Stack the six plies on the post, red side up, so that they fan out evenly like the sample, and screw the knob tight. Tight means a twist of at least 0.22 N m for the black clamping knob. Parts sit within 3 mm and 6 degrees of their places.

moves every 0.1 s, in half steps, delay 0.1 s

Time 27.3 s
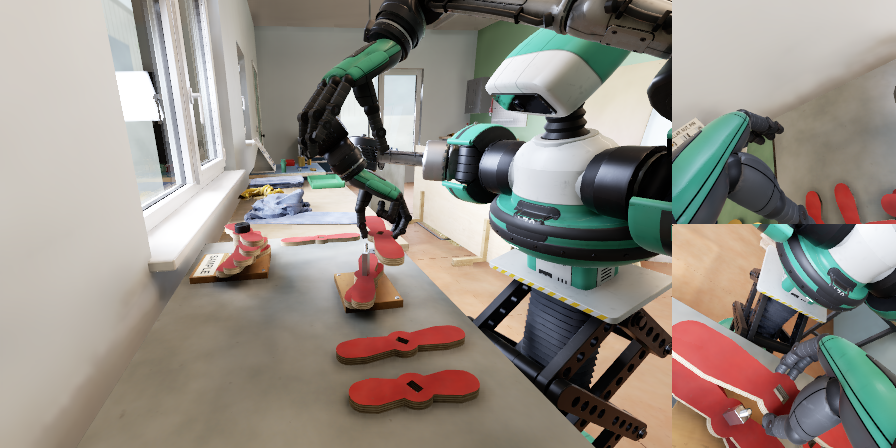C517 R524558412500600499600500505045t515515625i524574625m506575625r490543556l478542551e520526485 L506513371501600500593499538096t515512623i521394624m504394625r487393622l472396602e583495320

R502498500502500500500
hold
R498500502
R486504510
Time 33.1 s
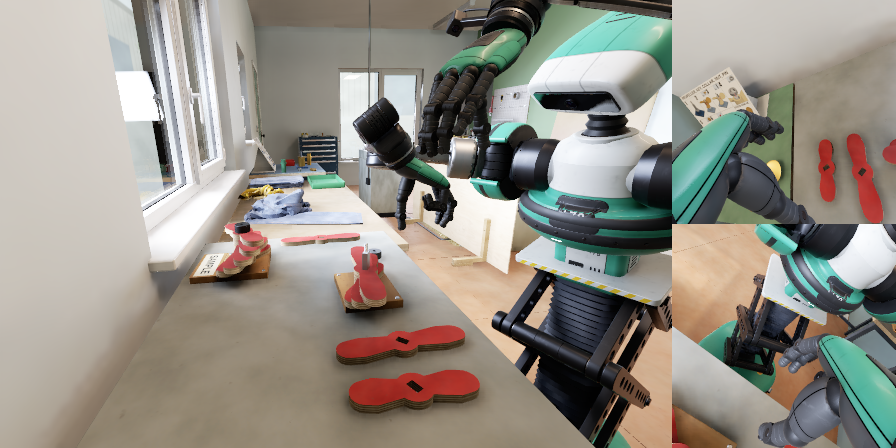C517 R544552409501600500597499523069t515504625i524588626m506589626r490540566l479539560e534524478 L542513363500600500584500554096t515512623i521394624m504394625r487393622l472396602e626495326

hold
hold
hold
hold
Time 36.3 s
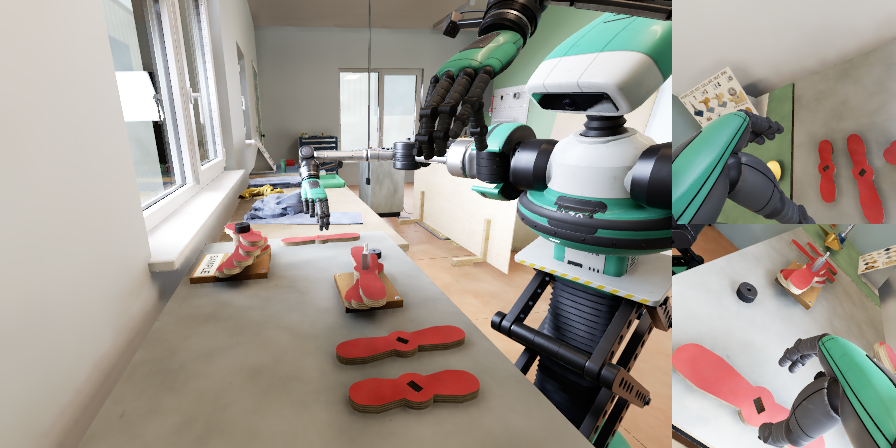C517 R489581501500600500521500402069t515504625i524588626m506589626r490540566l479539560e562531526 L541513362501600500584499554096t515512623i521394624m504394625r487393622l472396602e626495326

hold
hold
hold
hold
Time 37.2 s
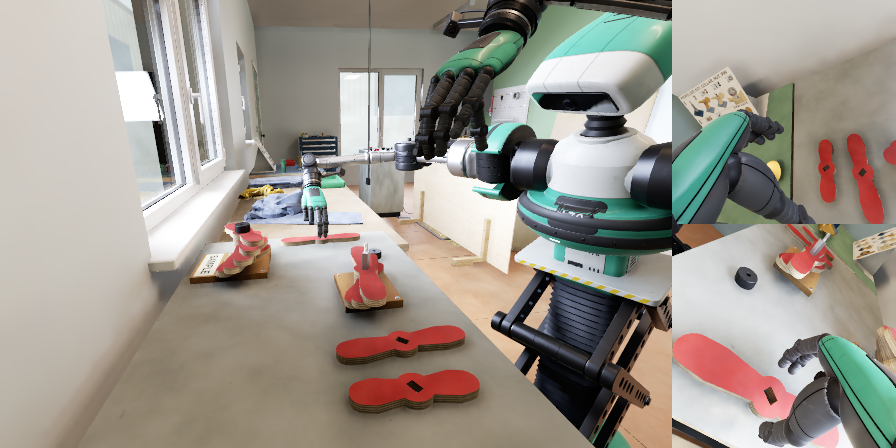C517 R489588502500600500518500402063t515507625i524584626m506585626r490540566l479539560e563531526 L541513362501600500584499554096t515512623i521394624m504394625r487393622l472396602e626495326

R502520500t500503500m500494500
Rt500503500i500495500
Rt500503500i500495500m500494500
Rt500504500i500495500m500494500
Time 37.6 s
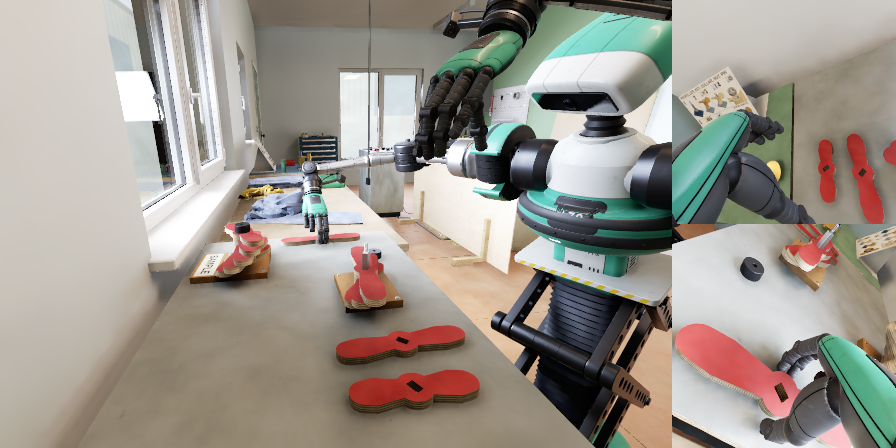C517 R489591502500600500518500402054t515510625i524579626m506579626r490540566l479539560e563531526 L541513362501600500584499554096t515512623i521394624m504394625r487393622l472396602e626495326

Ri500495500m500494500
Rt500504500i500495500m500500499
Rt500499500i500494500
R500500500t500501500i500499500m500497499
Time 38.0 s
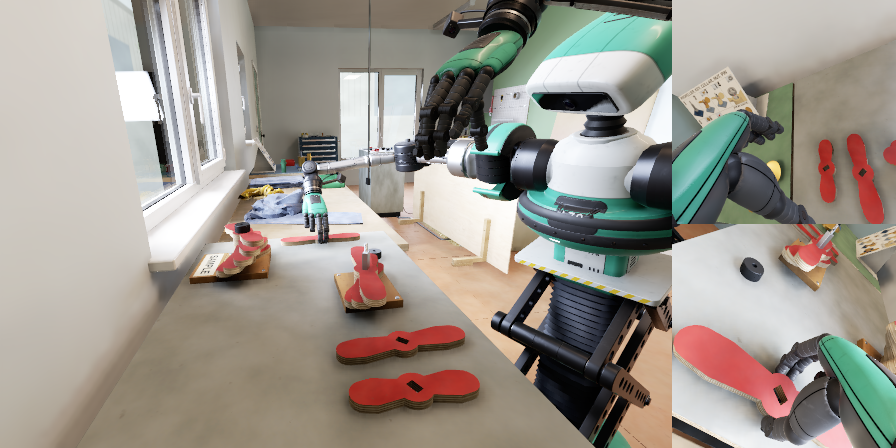C517 R489590502500600500518500402048t515512625i524574626m506576625r490540566l479539560e563531526 L541513362501600500584499554096t515512623i521394624m504394625r487393622l472396602e626495326

Rt500509499i499496499m500493499r500500499l500501499
Rt501519497i499493498m500490498r500500497l500500497
Rt501523496i499491498m500490497l501500497
Ri499491498m500490497r500500497l501500497
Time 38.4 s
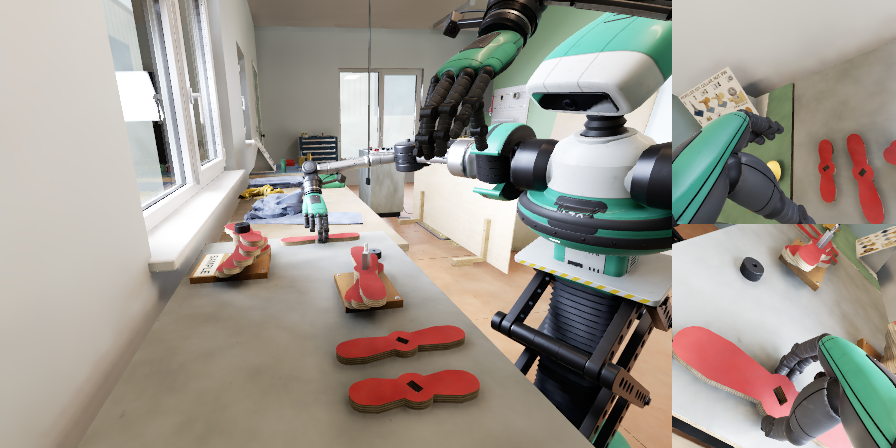C517 R489591502500600500518500402045t516513624i524573625m506574625r490540564l479539557e563531526 L541513362501600500584499554096t515512623i521394624m504394625r487393622l472396602e626495326

Rt501522496i499489498m500488497r500500497l501501497
hold
R500494500500502500500r500500497l500500498
R500474500500506500500r500500497l500500498
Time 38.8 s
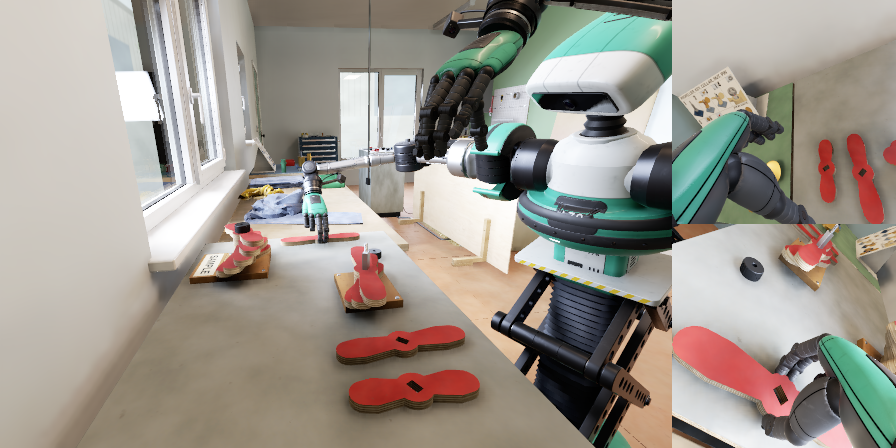C517 R489591502500600500518500402044t516513624i524573625m506573625r491540561l479540555e563531526 L541513362501600500584499554096t515512623i521394624m504394625r487393622l472396602e626495326

R501452494500510500500
R507442475500520500500
R514444454502530498500r499501498l500501498
R518452434500536500500
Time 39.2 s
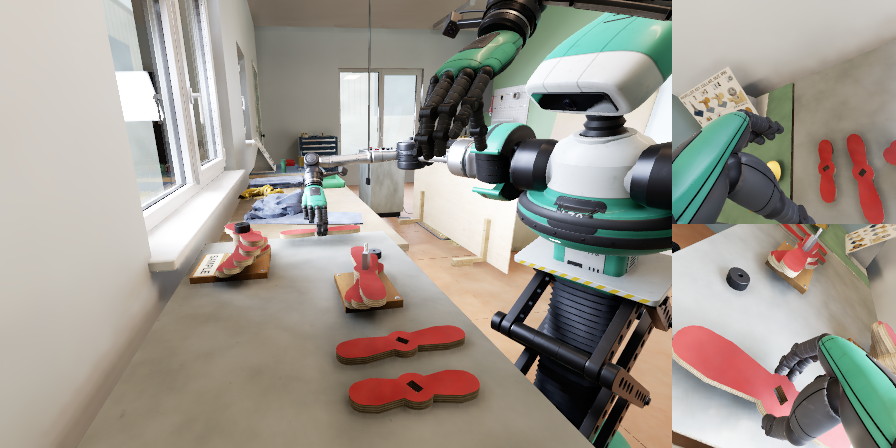C517 R490581498500600500506500400044t515513624i524572625m506573625r491540558l479540553e568529530 L541513363501600500584499554096t515512623i521394624m504394625r487393622l472396602e626495326

R520460420500536500500
R522464415500536500500
R520464414498538500500r500502499l500501499
R522464415498538500500
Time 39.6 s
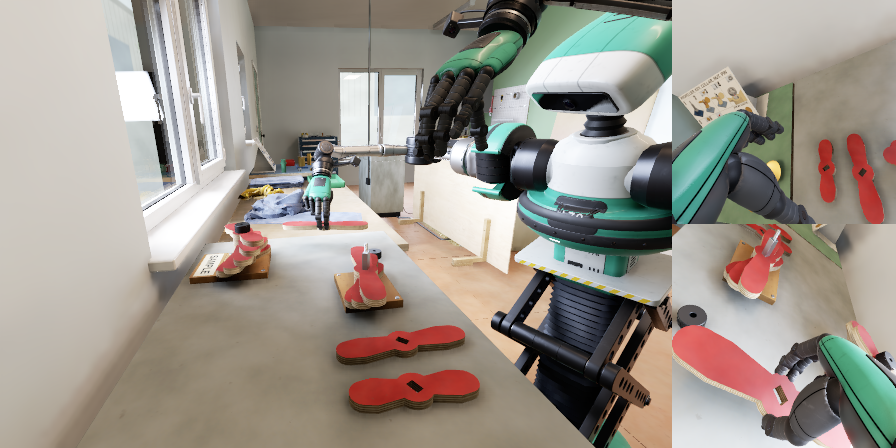C517 R494572481500600501479501402044t515513624i524572625m506573625r490541557l479541551e574526533 L541513362501600500584499554096t515512623i521394624m504394625r487393622l472396602e626495326

R522464415500536500500e507500504
R522464415500536500500
R522464415498536500500
R522466415498536500500
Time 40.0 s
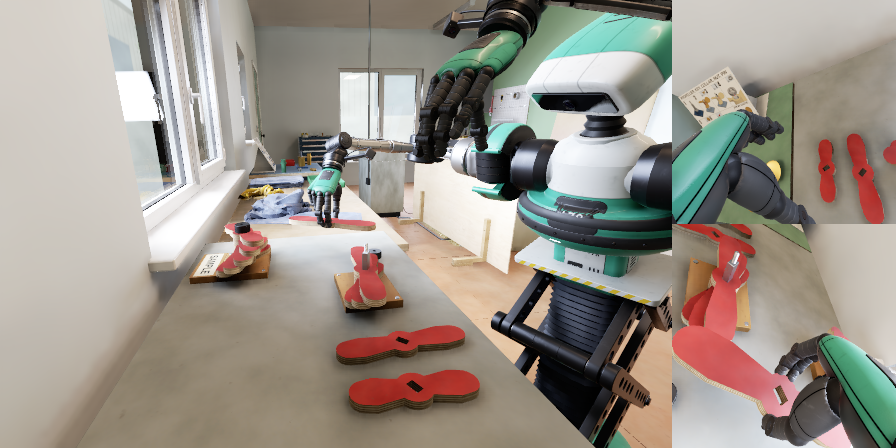C517 R498565463500600501453501412044t515513624i524572625m506573625r490542556l478542551e574526533 L541513362501600500584499554096t515512623i521394624m504394625r487393622l472396602e626495326

R522464415500536500500
R522464415500538500500
R520464414500538500500
R520464414500536500500
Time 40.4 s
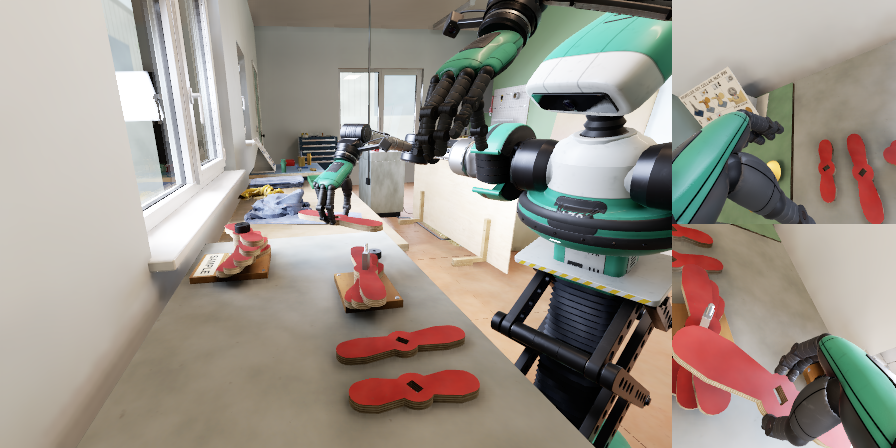C517 R503557444500600500431500428044t515514624i524572625m506573625r490542556l478542551e565527528 L541513362501600500584499554096t515512623i521394624m504394625r487393622l472396602e626495326

R521466417500536500500
R521470419500538500500
R520476422500538500500e430506424
R515498438500536500500e446502434
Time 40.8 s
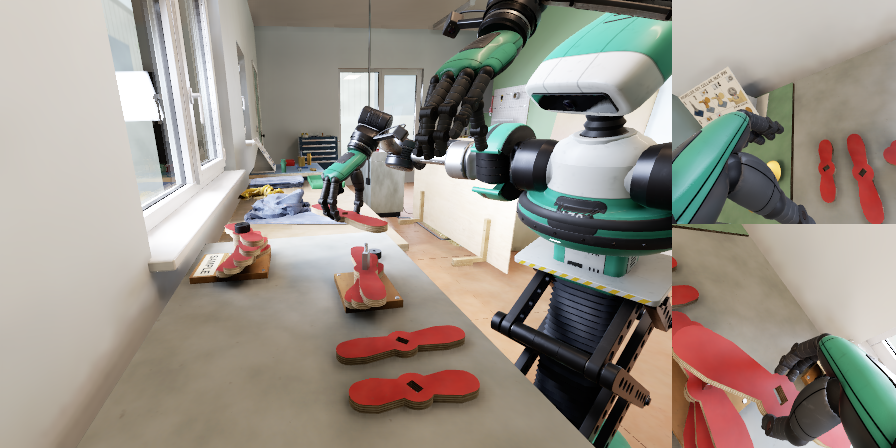C517 R508550424500600500412500453044t515514624i524572625m506573625r490542556l478542551e550530514 L541513362501600500584499554096t515512623i521394624m504394625r487393622l472396602e626495326

R511522455500534500500e463504450
R509538475500528500500
R504538491500522500500
R500524498500512500500
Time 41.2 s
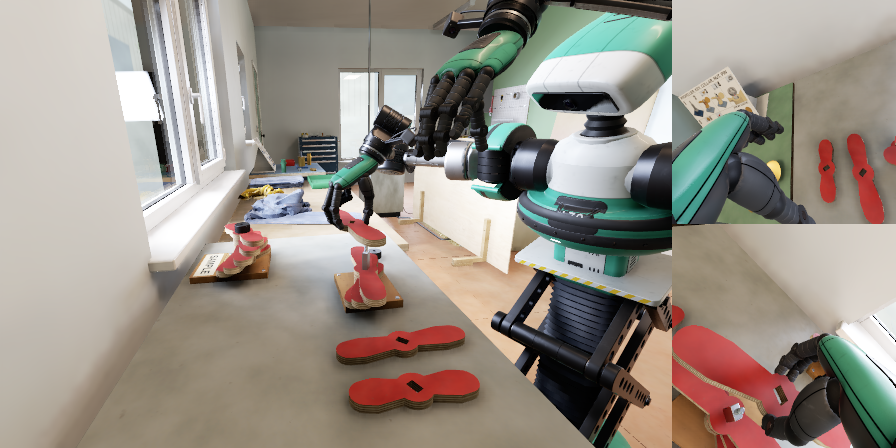C517 R509556418500600500404500471044t515514624i524572625m506573625r490542556l478542551e545532507 L541513362501600500584499554096t515512623i521394624m504394625r487393622l472396602e626495326

hold
R502500500
hold
hold
hold
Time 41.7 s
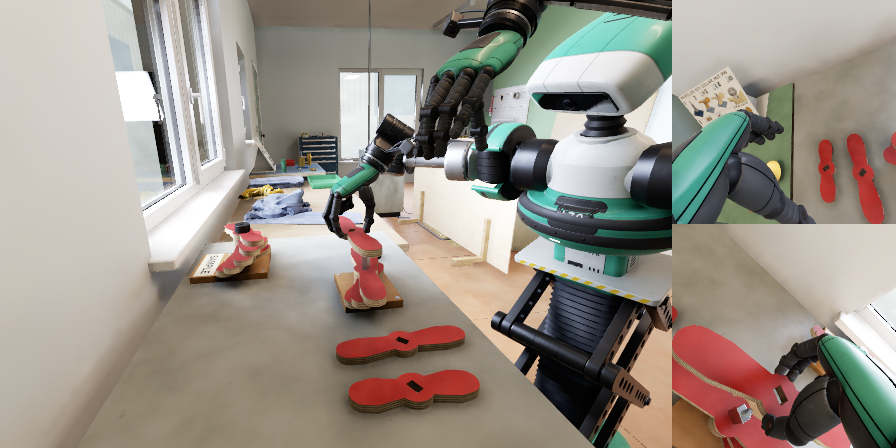C517 R509558418500600500403500474044t515514624i524572625m506573625r490542556l478542551e544532506 L541513362501600500584499554096t515512623i521394624m504394625r487393622l472396602e626495326

R515502495502502502500
R529506490
R533508486504502503500
R531508488
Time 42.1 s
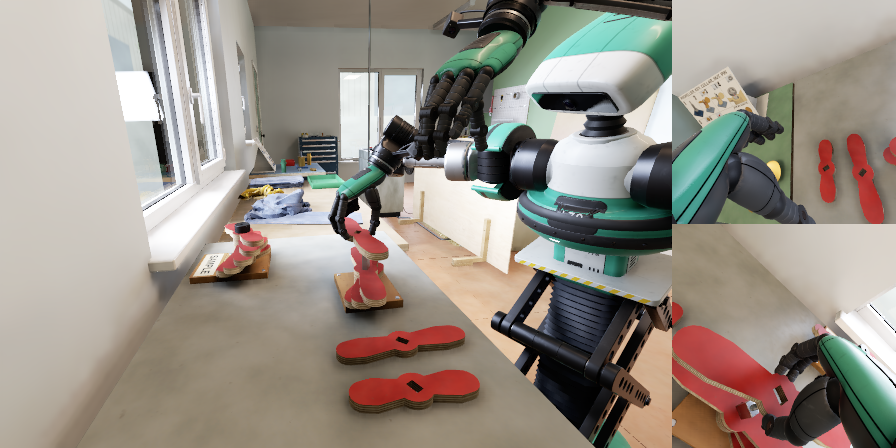C517 R514559416499600501403499475044t515514624i524572625m506573625r490542556l478542551e543533505 L541513362501600500584499554096t515512623i521394624m504394625r487393622l472396602e626495326

R520516494
R509524498
R502526500
R500526500
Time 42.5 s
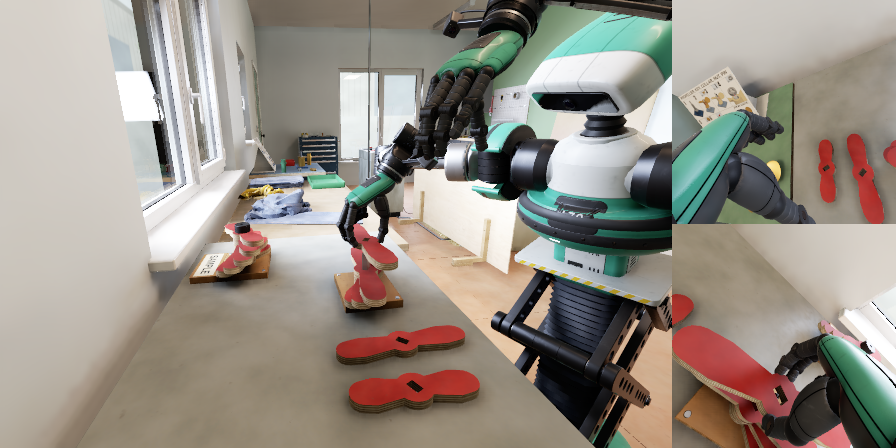C517 R516564415499600501403499476044t515514624i524572625m506573625r490542556l478542551e543534504 L541513362501600500584499554096t515512623i521394624m504394625r487393622l472396602e626495326

R500522500
R502520500
R502530500500500502500
R500540500t502521497m500487496r500501500
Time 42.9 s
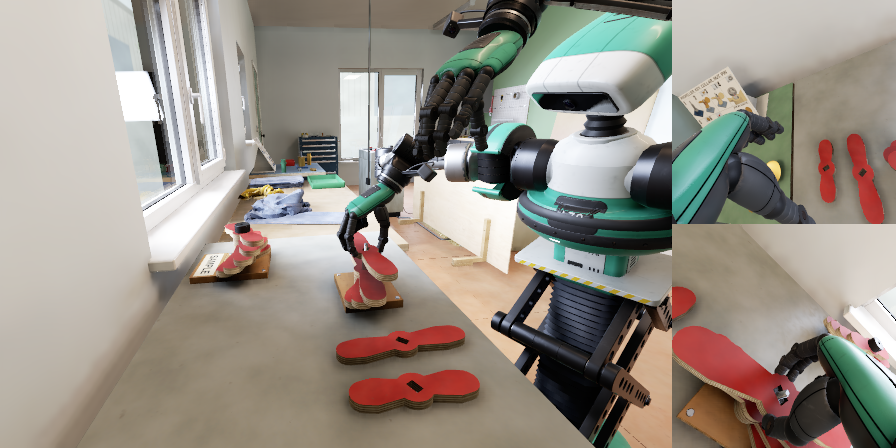C517 R516571415498600501403498476044t515514624i524573625m506574625r490542556l478542551e544536505 L541513362501600500584499554096t515512623i521394624m504394625r487393622l472396602e626495326

R500536500
R502526500
R502512500
hold
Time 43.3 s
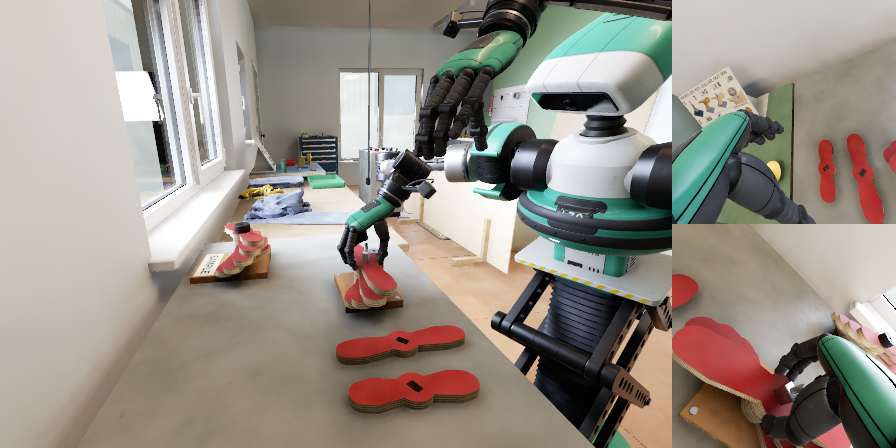C517 R516575415498600501403498476044t516513624i524572625m506573625r490543556l478542551e544537506 L541513362501600500584499554096t515512623i521394624m504394625r487393622l472396602e626495326

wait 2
R500498500t501511499i499495499m500494498
R500496500t500501500i500500501m500499500
Rt500499500i500501500m500501500
Rt500499500i500502500m500502500
Rt500498500m500502500
Rt500498500i500503500m500503500
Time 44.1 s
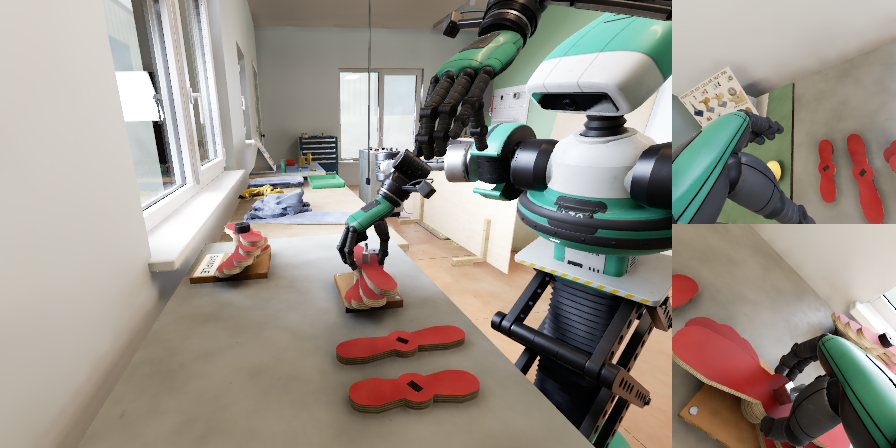C517 R516575415498600501403498476049t516511625i524575626m506576626r490543556l478542551e544537506 L541513362501600500584499554096t515512623i521394624m504394625r487393622l472396602e626495326

Rt500493500i500511500m500510500r500498503l500499503
Rt500492500i500514500m500513500r500497504
Rt499495500r500498507l501498506
R502496500t499499500l500499503
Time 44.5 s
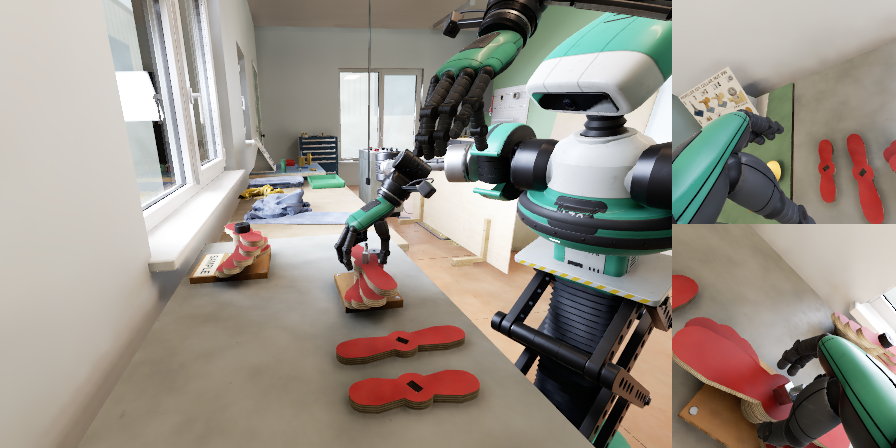C517 R516575415498600501403498476069t516503625i524588626m506588626r490540560l478540554e544537506 L541513362501600500584499554096t515512623i521394624m504394625r487393622l472396602e626495326

R502478498500494500500r500499503
R501454496500486500500t500501500r500500502l500500502
R506446471500470500500r500500502
R514450440498452498500r500500502e483486472
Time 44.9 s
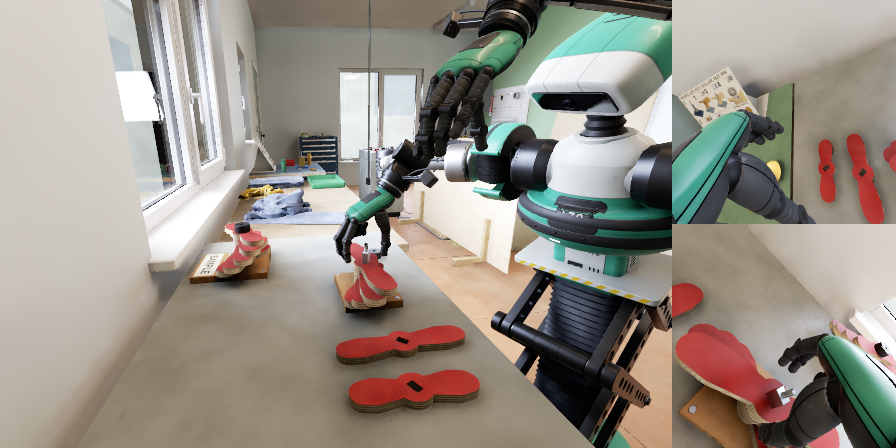C517 R517567412498600501407498464070t515504625i524589626m506589626r490540564l478540557e544535505 L542513363501600500584500554096t515512623i521394624m504394625r487393622l472396602e626495326

R521462417500444498500r500500502l500500502
R526472405500442500500
R526480401498442500500
R526484401498442498500l501500501
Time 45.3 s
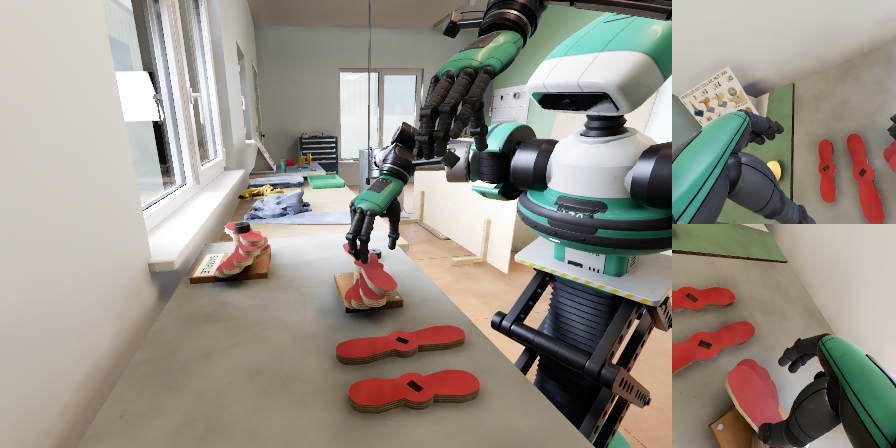C517 R522561393498600501430499429070t515504625i524589626m506589626r490540566l478540559e538535493 L541513362501600500584499554096t515512623i521394624m504394625r487393622l472396602e626495326

R525494409498440498500
R521508419498440500500e487508444
R516528432498440500500e492514458
R514544444498438500500
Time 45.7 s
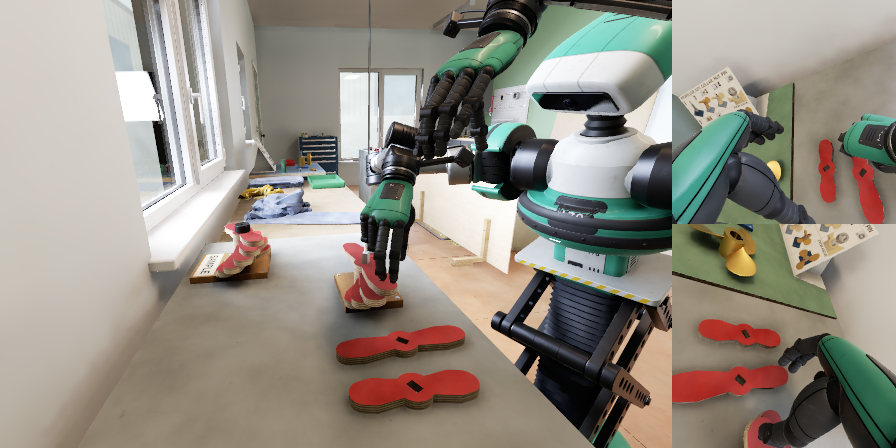C517 R527563373499600501474501404070t515504625i524589626m506589626r490540566l479540560e535537479 L542513362501600500584500554096t515512623i521394624m504394625r487393622l472396602e626494326

R510566461498438498500
R508580473498440498500
R505578487498450500500
R501564496498462500500
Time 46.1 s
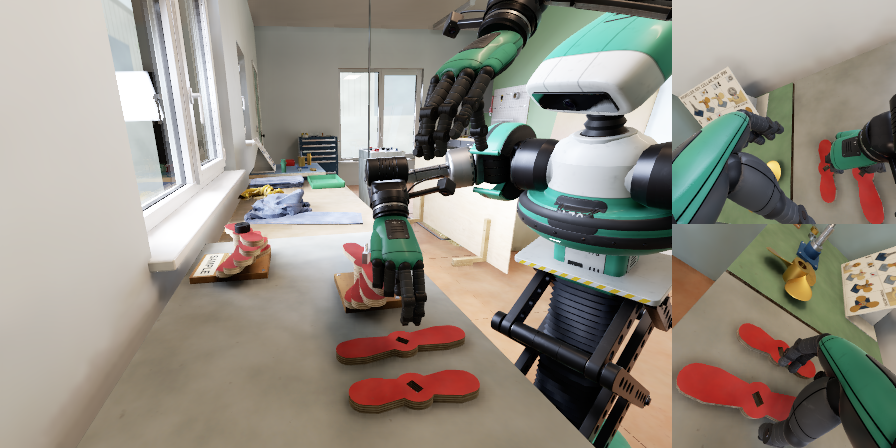C517 R528579368499600500514500401070t515504625i524589626m506589626r490540566l479540560e535545473 L541513362501600500584499554096t515512623i521394624m504394625r487393622l472396602e626495326

R500540500498478500500
hold
hold
hold
